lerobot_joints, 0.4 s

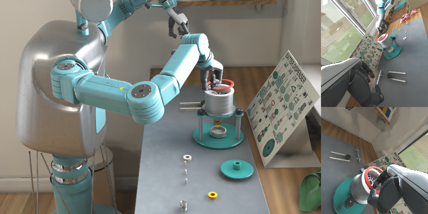R joints 102 38 -70 102 81 -73 18, 559 -98 216, 0 0 -100, 71 71 0, 0, tips 18 35 107, 19 54 108, 7 45 63. L joints 115 78 -72 120 104 -78 6, 450 288 273, 0 0 -100, -76 64 0, 13, tips 17 -27 106, 17 -67 107, 7 -43 74. Torso joints 201. Base. Camera 448 -1522 865, -4 89 -45, 100 3 -3
{"right_j1.pos": 101.6, "right_j2.pos": 38.3, "right_j3.pos": -70.3, "right_j4.pos": 101.6, "right_j5.pos": 81.5, "right_j6.pos": -73.4, "right_j7.pos": 18.3, "right_grip.pos": 0, "right_thumb_x.pos": 17.5, "right_thumb_y.pos": 35.2, "right_thumb_z.pos": 107.0, "right_index_x.pos": 18.7, "right_index_y.pos": 54.2, "right_index_z.pos": 108.0, "right_middle_x.pos": 6.6, "right_middle_y.pos": 44.6, "right_middle_z.pos": 62.8, "left_j1.pos": 115.2, "left_j2.pos": 77.5, "left_j3.pos": -71.8, "left_j4.pos": 119.8, "left_j5.pos": 104.3, "left_j6.pos": -77.7, "left_j7.pos": 6.1, "left_grip.pos": 13, "left_thumb_x.pos": 17.1, "left_thumb_y.pos": -27.1, "left_thumb_z.pos": 106.0, "left_index_x.pos": 17.5, "left_index_y.pos": -66.7, "left_index_z.pos": 107.4, "left_middle_x.pos": 6.6, "left_middle_y.pos": -43.3, "left_middle_z.pos": 74.3, "t1.pos": 200.9, "forward.pos": 0.0, "left.pos": 0.0, "turn_left.pos": 0.0}

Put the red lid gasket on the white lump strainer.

{"right_j1.pos": 100.7, "right_j2.pos": 38.4, "right_j3.pos": -70.7, "right_j4.pos": 101.9, "right_j5.pos": 80.7, "right_j6.pos": -72.7, "right_j7.pos": 18.4, "right_grip.pos": 0, "right_thumb_x.pos": 17.6, "right_thumb_y.pos": 39.3, "right_thumb_z.pos": 105.3, "right_index_x.pos": 19.3, "right_index_y.pos": 49.9, "right_index_z.pos": 105.5, "right_middle_x.pos": 6.6, "right_middle_y.pos": 44.7, "right_middle_z.pos": 62.8, "left_j1.pos": 115.2, "left_j2.pos": 77.5, "left_j3.pos": -71.8, "left_j4.pos": 119.8, "left_j5.pos": 104.3, "left_j6.pos": -77.7, "left_j7.pos": 6.1, "left_grip.pos": 14, "left_thumb_x.pos": 17.0, "left_thumb_y.pos": -27.2, "left_thumb_z.pos": 106.0, "left_index_x.pos": 17.5, "left_index_y.pos": -66.6, "left_index_z.pos": 107.4, "left_middle_x.pos": 6.6, "left_middle_y.pos": -43.3, "left_middle_z.pos": 73.6, "t1.pos": 200.9, "forward.pos": 0.1, "left.pos": 0.0, "turn_left.pos": 0.0}
